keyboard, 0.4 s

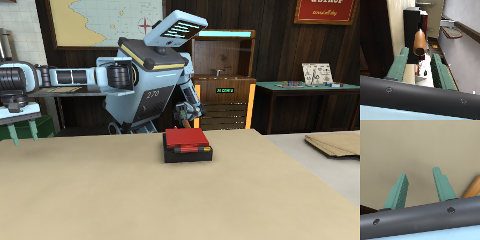R -532 289 641, 0 100 0, -67 0 -74, 42. L 24 326 963, 11 0 -99, -19 -98 -2, 38. Base. Camera 373, 0 32 95, 100 0 0

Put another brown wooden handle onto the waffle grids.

R> a90 f9 w7 e14 L> a1 w6
